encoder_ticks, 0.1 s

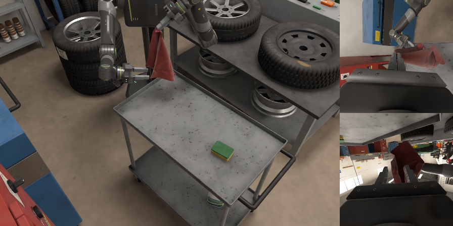R joints 55 2 58 87 -94 111, 619 54 977, -21 96 -20, -98 -21 0, 47. L joints 70 34 103 86 -106 -76, 547 131 1211, 32 -74 -59, -45 42 -78, 2. Torso joints 618. Camera 1772 280 2001, -65 -6 -76, -6 100 -3
2677,2072,2713,3034,982,3311,47,2840,2433,3219,3024,846,1179,2,618

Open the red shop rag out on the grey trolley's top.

2680,2051,2708,3016,995,3310,47,2840,2433,3219,3024,846,1178,4,618
